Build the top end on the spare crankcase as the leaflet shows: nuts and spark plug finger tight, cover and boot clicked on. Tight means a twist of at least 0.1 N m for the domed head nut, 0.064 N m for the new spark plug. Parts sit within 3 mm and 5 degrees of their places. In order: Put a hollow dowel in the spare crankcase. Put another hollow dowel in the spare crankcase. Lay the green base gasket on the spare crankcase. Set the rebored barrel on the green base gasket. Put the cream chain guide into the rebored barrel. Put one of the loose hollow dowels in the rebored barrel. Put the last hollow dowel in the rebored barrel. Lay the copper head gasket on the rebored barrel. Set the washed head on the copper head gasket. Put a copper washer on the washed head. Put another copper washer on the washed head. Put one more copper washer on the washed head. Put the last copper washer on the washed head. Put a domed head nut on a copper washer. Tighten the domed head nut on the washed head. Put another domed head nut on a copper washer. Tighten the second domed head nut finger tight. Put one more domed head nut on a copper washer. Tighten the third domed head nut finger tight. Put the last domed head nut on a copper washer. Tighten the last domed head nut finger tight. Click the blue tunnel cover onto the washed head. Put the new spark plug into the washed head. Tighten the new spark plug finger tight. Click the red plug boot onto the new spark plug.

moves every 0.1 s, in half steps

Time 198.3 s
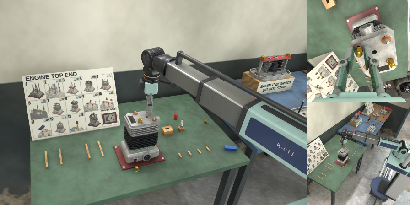C533 R506654486500600500513500401022e521598466

R500500500500348500500
R500500500500348500500
R500500500500348500500
R500500500500348500500
R500500500500348500500
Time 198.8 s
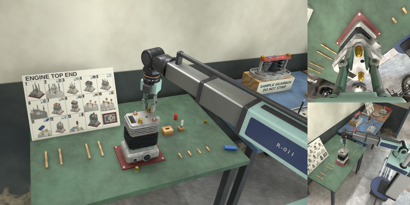C533 R506654486500600500594500466022e521598466

R500500500500348500500
R500500500500348500500
R502500501500348500500
R502500501500346500500
R502500501500346500500
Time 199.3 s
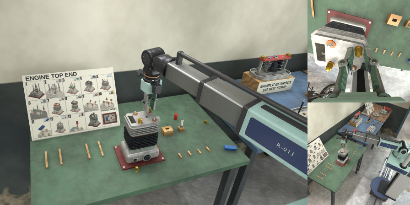C533 R506654486500600500574500568022e522598466

R500500500500348500500
R500500500500348500500
R500500500500348500500
R500500500500348500500
R500500500500348500500
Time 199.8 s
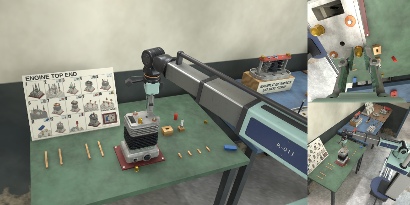C533 R506654486500600500474500597022e522598466

R499500502500348500500
R499500502500346500500
R499500502500346500500
R500500500500374500485
R500500500500420500500
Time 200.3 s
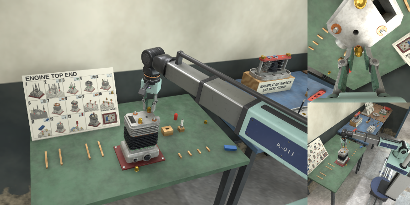C533 R506654486500600500404500528020e521598467

hold
hold
hold
hold
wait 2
R500500500500548500500
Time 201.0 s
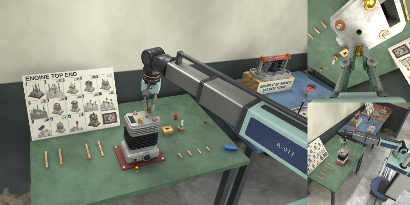C533 R506654486500600500402500520014e521598467

R500500500500598500500
R501500498500636500500
R501500498500648500500
R500500500500650500500
R498500499500652500500
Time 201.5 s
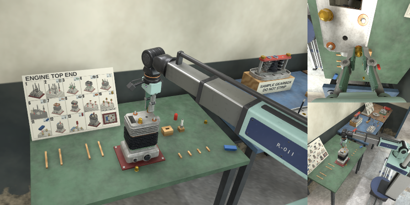C533 R506654486500600500459500591014e522598466

R498500499500652500500
R498500499500652500500
R498500499500652500500
R498500499500652500500
R498500499500652500500
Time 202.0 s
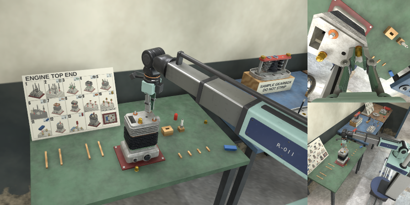C533 R506654486500600500562500579014e522598466

R498500499500652500500
R497500501500654500500
R499500502500654500500
R499500502500654500500
R499500502500652500500
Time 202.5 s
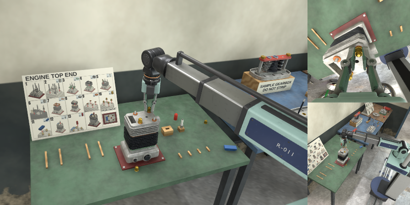C533 R506654485500600500600500492014e522598466

R499500502500652500500
R499500502500652500500
R499500502500652500500
R499500502500652500500
R499500502500652500500
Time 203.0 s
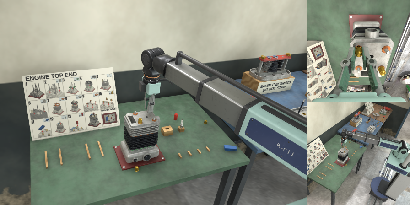C533 R506654486500600500529500404014e521598466

R502500501500654500500
R502500501500654500500
R502500501500644500500
R500500500500604500500
hold
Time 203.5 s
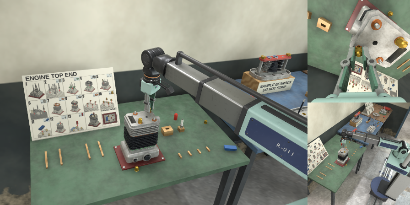C533 R506654486500600500438500421014e521598466

R500500500500522500500
hold
hold
hold
R500500500500500500515
R500500500500500500508
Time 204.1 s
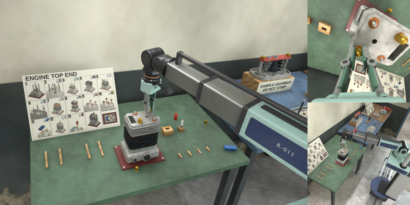C533 R506654486500600500434500425015e521598466

hold
hold
R500500500500474500500
R500500500500428500500
R500500500500384500500
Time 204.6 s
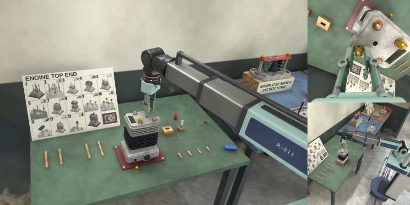C533 R506654486500600500452500412022e521598466

R501500498500360500500
R501500498500350500500
R501498498500348500500
R500498500500348500500
R500500500500348500500
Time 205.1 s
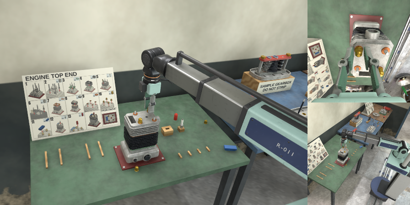C533 R506654486500600500554500416022e522598466

R500500500500348500500
R500500500500348500500
R500500500500348500500
R500500500500346500500
R500500500500346500500
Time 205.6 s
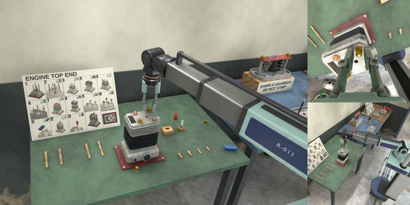C533 R506654486500600500600500509022e522598466

R502500501500348500500
R502500501500348500500
R502500501500348500500
R500500500500348500500
R500500500500348500500
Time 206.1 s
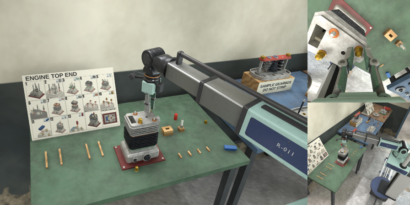C533 R506654486500600500548500588022e522598466

R500500500500348500500
R500500500500346500500
R500500500500346500500
R499500502500348500500
R499500502500348500500
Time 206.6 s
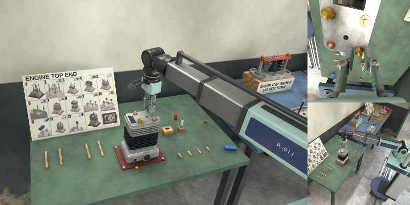C533 R506654486500600500436500577022e522598467

R499500502500348500500
R500500500500374500485
R500500500500420500500
hold
hold
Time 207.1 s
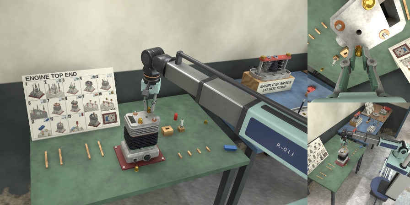C533 R506654486501600500402501520014e521598467

hold
hold
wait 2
R500500500500548500500
R500500500500596500500
R500500500500634500500
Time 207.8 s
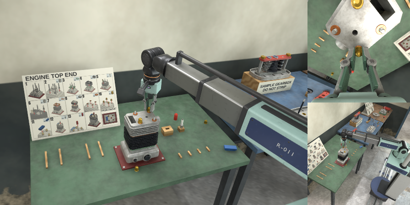C533 R506654486500600500408501540014e521598467

R500500500500648500500
R500500500500652500500
R500500500500652500500
R498500499501652498500
R498500499501652498500
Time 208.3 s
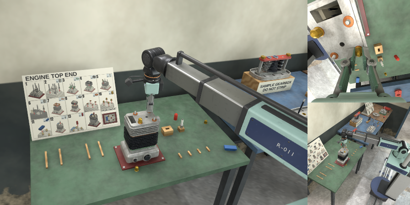C533 R506654486500600499501501600014e522598467

R498500499501652498500
R498500499500652500500
R498500499500652500500
R498500499500654500500
R500500500500654500500
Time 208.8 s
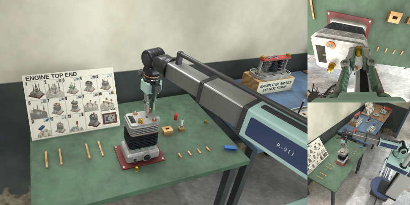C533 R506654486500600499589500545014e522598466

R499500502500652500500
R499500502501652498500
R499500502501652498500
R499500502501652498500
R499500502500652500500
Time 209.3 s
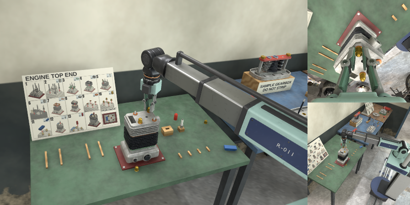C533 R506654486500600500587500451014e521598466

R499500502500654500500
R499500502500654500500
R499500502500654500500
R500500500501652498500
R500500500501652498500
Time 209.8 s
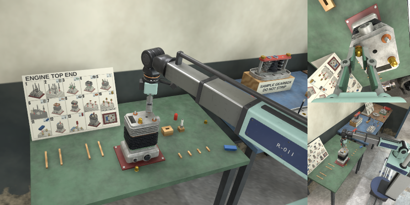C533 R506654486500600500496500400014e521598467

R500500500501644498500
R500500500500604500500
R500500500500558500500
hold
hold
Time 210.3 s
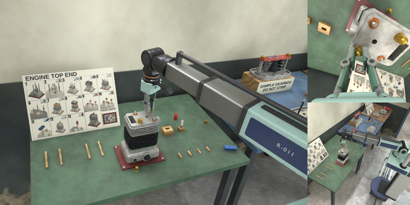C533 R506654486500600500434500425014e521598467

hold
hold
R500500500500500500514
R500500500500500500508
hold
hold
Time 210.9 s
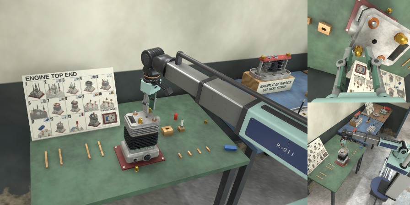C533 R506654486500600500434500425026e521598467

R500500500500474500500
R500500500500428500500
R500500500500384500500
R500500500500358500500
R501500498500350500500
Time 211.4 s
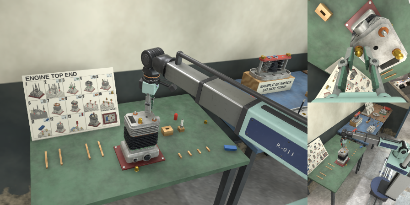C533 R506654486500600500481500402022e521598467

R501500498500348500500
R501500498500348500500
R500500500499348502500
R500500500499348502500
R500500500500348500500
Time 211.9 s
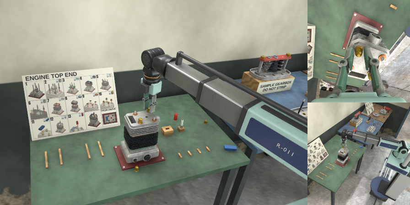C533 R506654486500600500578500437022e522598466

R500500500500348500500
R500500500500348500500
R500500500500348500500
R502500501500348500500
R502500501500346500500
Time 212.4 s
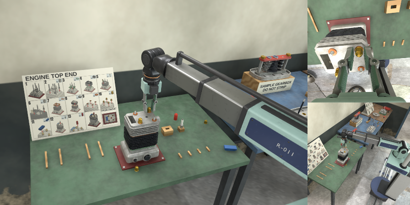C533 R506654486500600500592500540022e522598466

R502500501500346500500
R500500500500348500500
R500500500500348500500
R500500500500348500500
R499500502500348500500
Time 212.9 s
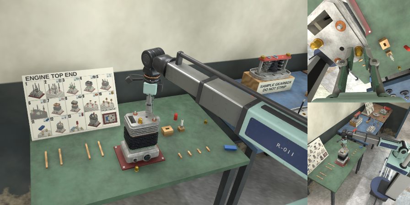C533 R506654486500600500507500600022e522598466

R499500502500348500500
R499500502500348500500
R500500500500346500500
R500500500500346500500
R500500500500374500485
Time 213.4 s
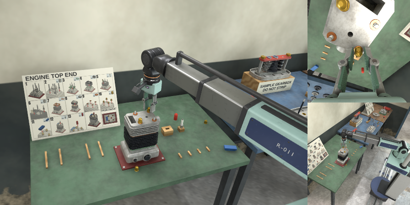C533 R506654486500600500421500561022e521598467

R500500500500420500500
hold
hold
hold
hold
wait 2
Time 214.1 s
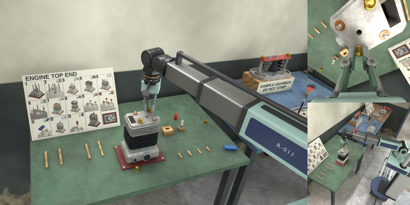C533 R506654486500600500402500519014e521598467

R500500500500548500500
R500500500500596500500
R500500500500632500500
R500500500500644500500
R500500500500648500500
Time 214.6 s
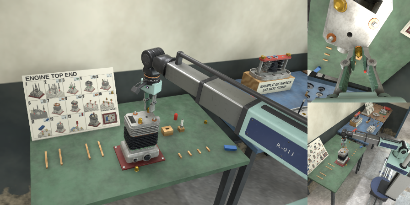C533 R506655486500600500431500572014e521599467

R498500499500650500500
R498500499500650500500
R498500499500650500500
R498500499500648500500
R498500499500648500500
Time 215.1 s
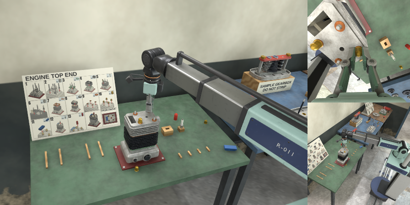C533 R506655486500600500530500595014e522599466

R498500499500648500500
R498500499501650498500
R497500501501650498500
R497500501500650500500
R499500502500650500500
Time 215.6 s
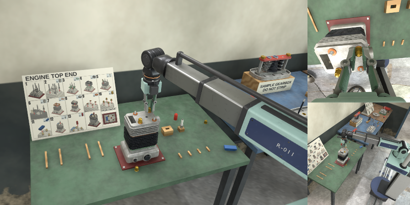C533 R506655485500600500595500530014e521599466

R499500502500650500500
R499500502500650500500
R499500502500650500500
R499500502500650500500
R499500502500642500500
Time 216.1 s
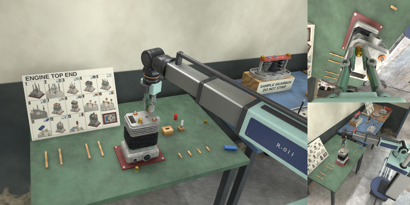C533 R506655486500600499565500424014e521599466

R500500500500604500500
hold
hold
hold
hold
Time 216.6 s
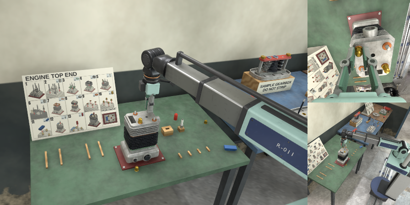C533 R506655486500600500525500403016e521599466

R500500500500502500500
hold
hold
hold
R500500500500500500514
R500500500500500500508
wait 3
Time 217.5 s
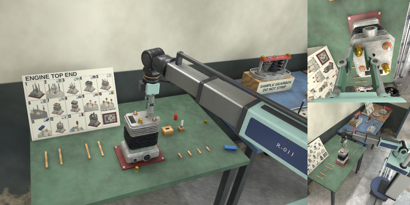C533 R506655486500600500524500403024e521599466

hold
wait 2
R506466505500498500500
R520438514500492500500
R559442540500480500500
R600474565500466500500
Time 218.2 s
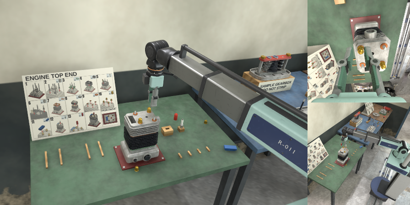C533 R509647488500600500528500404024e524592468

R628516585500454500500
R639542590501446498500
R637558589501440498500
R636568588501438498506
R633574589500434500500
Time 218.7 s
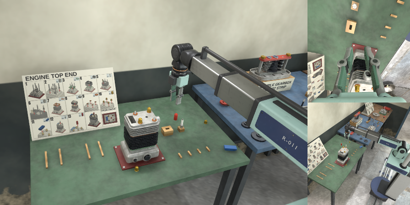C533 R536655506500600500562500421024e548599484

R634578587500432500500
R630582586500432500500
R628586585503432499500
R626590584503434499500
R625596581503436499500
